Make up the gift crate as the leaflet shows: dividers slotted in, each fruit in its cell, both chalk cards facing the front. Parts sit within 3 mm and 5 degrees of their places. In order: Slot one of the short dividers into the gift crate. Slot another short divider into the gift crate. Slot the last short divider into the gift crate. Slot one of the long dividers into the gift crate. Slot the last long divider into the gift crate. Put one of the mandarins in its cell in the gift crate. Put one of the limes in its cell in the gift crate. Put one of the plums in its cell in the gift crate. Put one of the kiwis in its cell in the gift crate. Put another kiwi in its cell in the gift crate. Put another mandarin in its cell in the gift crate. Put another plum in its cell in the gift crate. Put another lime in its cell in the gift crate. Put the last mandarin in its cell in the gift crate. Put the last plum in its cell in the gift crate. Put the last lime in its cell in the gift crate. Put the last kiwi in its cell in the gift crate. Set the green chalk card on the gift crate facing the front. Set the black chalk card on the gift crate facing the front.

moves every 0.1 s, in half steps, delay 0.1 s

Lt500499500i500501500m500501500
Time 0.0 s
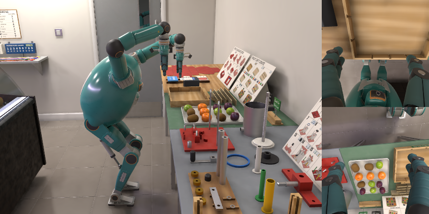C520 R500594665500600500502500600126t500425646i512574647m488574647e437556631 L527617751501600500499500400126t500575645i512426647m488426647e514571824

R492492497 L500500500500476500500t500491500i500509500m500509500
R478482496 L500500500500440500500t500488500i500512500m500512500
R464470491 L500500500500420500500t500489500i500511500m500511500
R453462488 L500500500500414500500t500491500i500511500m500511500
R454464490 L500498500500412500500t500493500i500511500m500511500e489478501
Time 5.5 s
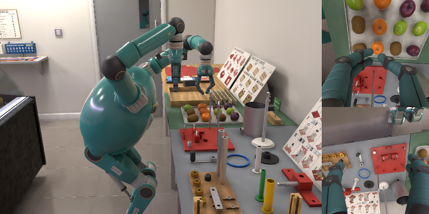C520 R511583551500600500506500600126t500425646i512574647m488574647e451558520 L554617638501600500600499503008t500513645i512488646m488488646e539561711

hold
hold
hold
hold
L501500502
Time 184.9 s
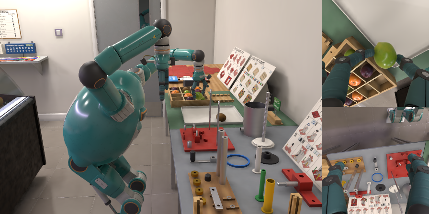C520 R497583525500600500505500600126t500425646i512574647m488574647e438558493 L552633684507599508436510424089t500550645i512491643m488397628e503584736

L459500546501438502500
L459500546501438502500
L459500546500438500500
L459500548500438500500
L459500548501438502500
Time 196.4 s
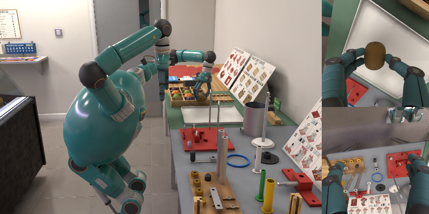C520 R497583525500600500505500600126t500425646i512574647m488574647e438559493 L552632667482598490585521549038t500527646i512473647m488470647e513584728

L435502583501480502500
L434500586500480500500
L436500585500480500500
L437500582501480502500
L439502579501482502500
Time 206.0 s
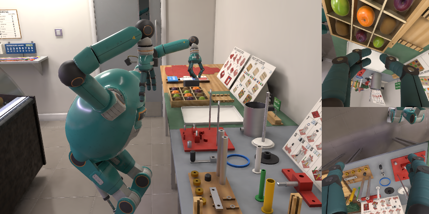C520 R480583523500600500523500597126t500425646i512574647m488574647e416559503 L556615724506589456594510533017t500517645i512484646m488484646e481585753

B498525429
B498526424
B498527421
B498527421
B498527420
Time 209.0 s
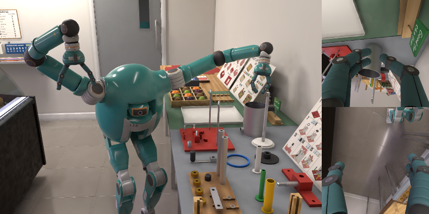C520 R404583557500600500590500544126t500425646i512574647m488574647e348558594 L629615632483589459598510481017t500517645i512484646m488484646e583584701

L585504512500472500500
L586508510501480497500
L569508507501490497500
L549506504
L525504501
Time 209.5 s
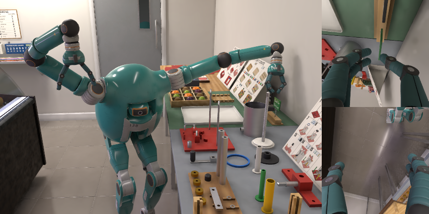C520 R404583557500600500590500544126t500425646i512574647m488574647e348558594 L651617634490589456599511499017t500517645i512484646m488484646e589585685

hold
L501500502
hold
hold
L495516496
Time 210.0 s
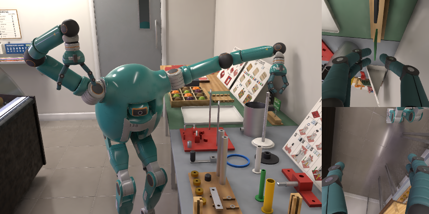C520 R404583557500600500590500544126t500425646i512574647m488574647e348558594 L652617634491589456599510499017t500517645i512484646m488484646e590585684

L494534492
L495540494
L496540497
L499536498
L500530500
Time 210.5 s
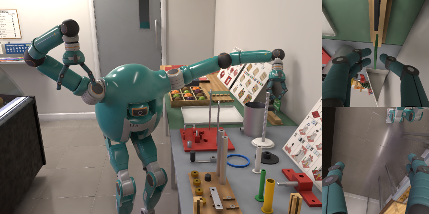C520 R404583557500600500590500544126t500425646i512574647m488574647e348558594 L651626633491589456600510499017t500517645i512484646m488484646e589585688

L500516500
hold
L500500500
hold
Lt500496500i500504500m500503500
Lt500495500i500505500m500504500
hold
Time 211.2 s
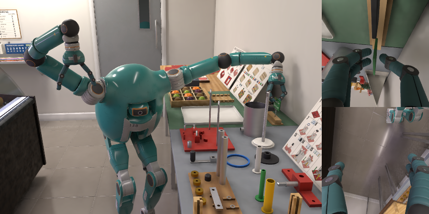C520 R404583557500600500590500544126t500425646i512574647m488574647e348558594 L651629633491589456600510499012t500515645i512486647m488485646e589585688

Lt500495500i500505500m500504500
Lt500495500i500505500m500504500
Lt500495500i500505500m500504500
Lt500495500i500505500m500504500
Lt500495497i500504498m500504498
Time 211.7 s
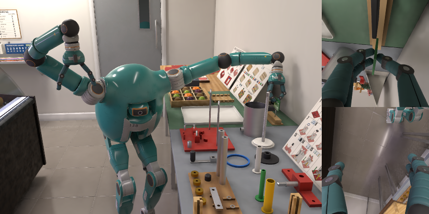C520 R404583557500600500590500544126t500425646i512574647m488574647e348558594 L651629633491589456600510499002t500510646i512491647m488489647e589585688

Lt500482490i500514493m500513494
Lt500472481i500523487m500522488
L500496500t500469479i500525486m500524487
L500478500i500525486
L497458499
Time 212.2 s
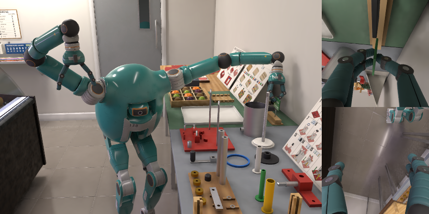C520 R404583557500600500590500544126t500425646i512574647m488574647e348558594 L651628633491589456599510499000t500507644i512492646m488491646e589585688

L482442500500504500500
L465440502500508500500t500471481
L447458507500520500500
L436478511501532497500e484500540
L432488512499538498500e484504540
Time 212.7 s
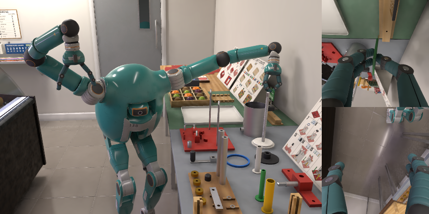C520 R404583557500600500590500544126t500425646i512574647m488574647e348558594 L642615634487590458599509488000t500507644i512492646m488491646e587584692

L432490512499538498500e486504534
L433492514499538498500
L437490512499536498500
L451492510500528500500
L465494507498520501500
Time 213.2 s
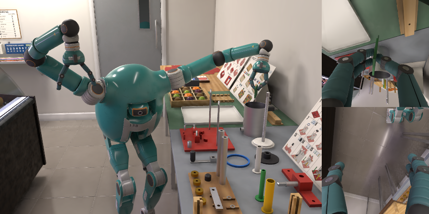C520 R404583557500600500590500544126t500425646i512574647m488574647e348559594 L624613638476590464589506455000t500507644i512492646m488491646e583584702

L482498505498510501500
hold
hold
L502500499501500502500
hold
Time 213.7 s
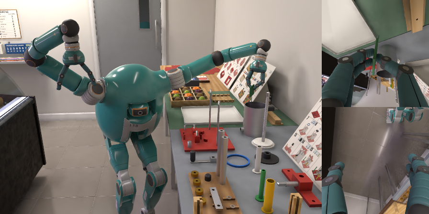C520 R404583557500600500590500544126t500425646i512574647m488574647e348559594 L620612639473590465586506450000t500507644i512492646m488491646e582584704

hold
B499500501
B495500508
L498500501 B487499520
B477499534
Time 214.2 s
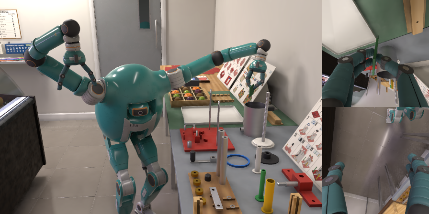C520 R406584557500600500589500546126t500425646i512574647m488574647e348559593 L620612642473590465587507451000t500507644i512492646m488491646e581584705

B469499546
B462498557
B457497565
B453497570
B452497572
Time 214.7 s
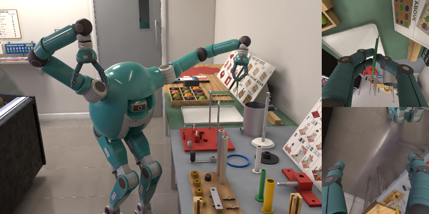C520 R417583567500600500578500563126t500425646i512574647m488574647e353558591 L610612694481590460595507470000t500507644i512492646m488491646e561584744

Li500526485m500524487 B453496571
B455496567
B459497561
B466498551
B474499540
